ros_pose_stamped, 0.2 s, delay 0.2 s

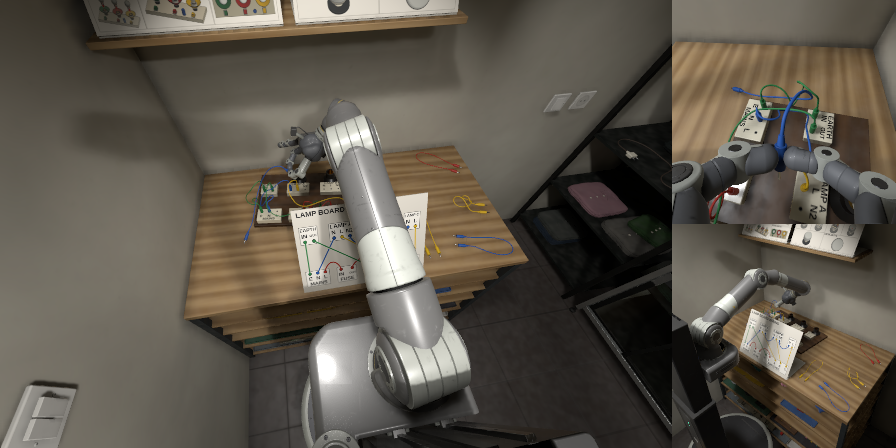R 755 199 183, -10 73 -68, 99 7 -7, 4, tips 0 -17 158, 30 125 157, 0 10 160, -30 126 156. Base. Head -9 55. Camera 12 145 877, 56 -9 -82, -16 -99 0
pose: {position: {x: 0.7555, y: 0.1995, z: 0.1826}, orientation: {x: -0.634, y: -0.662, z: -0.249, w: 0.314}}
gripper: {position: 0.0040}
thumb: {thumb_x: 0.0000, thumb_y: -0.0173, thumb_z: 0.1576}
index: {index_x: 0.0303, index_y: 0.1247, index_z: 0.1570}
middle: {middle_x: 0.0000, middle_y: 0.0100, middle_z: 0.1599}
ring: {ring_x: -0.0303, ring_y: 0.1262, ring_z: 0.1555}
base: {forward: 0.0000, left: 0.0000, turn_left: 0.000}
head: {pan: -0.163, tilt: 0.961}

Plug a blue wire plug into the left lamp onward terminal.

pose: {position: {x: 0.7761, y: 0.1794, z: 0.1504}, orientation: {x: -0.635, y: -0.645, z: -0.298, w: 0.303}}
gripper: {position: 0.0000}
thumb: {thumb_x: 0.0000, thumb_y: -0.0116, thumb_z: 0.1546}
index: {index_x: 0.0303, index_y: 0.1258, index_z: 0.1559}
middle: {middle_x: 0.0000, middle_y: 0.0007, middle_z: 0.1548}
ring: {ring_x: -0.0303, ring_y: 0.1264, ring_z: 0.1558}
